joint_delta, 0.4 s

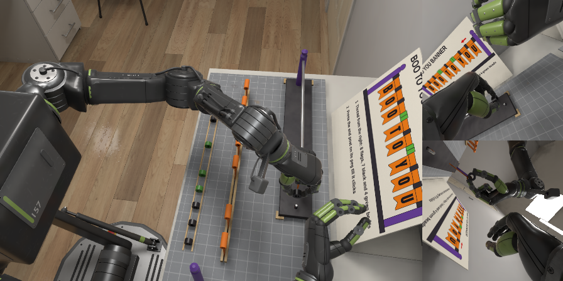R joints 71 9 -45 35 -31 54 5, 734 7 238, 83 55 12, -56 79 27, 6, tips 15 36 124, 21 58 125, 4 58 125, -13 58 122, -28 60 109. L joints 77 19 -57 77 43 -89 44, 637 98 136, -1 0 -100, -100 0 1, 5, tips 15 -33 124, 16 -61 125, 7 -45 63, -10 -43 56, -22 -42 51. Torso joints 381. Base. Camera 561 -283 844, -16 57 -81, 98 17 -7

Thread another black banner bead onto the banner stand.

R500500500500500500500501i500499500m500500500r500500500l500500500 L499509505483500519480495t501490497i502510497m500500501r500500500l500500501
